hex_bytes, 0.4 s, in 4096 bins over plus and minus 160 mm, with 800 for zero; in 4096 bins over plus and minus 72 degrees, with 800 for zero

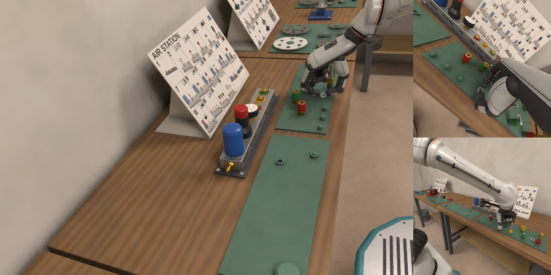R 303 591 985, 0 100 1, -98 0 20, 5, tips 24 47 155, 25 83 157, 9 64 89, -15 61 80, -31 59 73. Base. Camera 598, -8 58 81, 99 13 0

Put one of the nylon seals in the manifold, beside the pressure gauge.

802800764800800800FFB800800800800800800800800800800800800800800800800800800
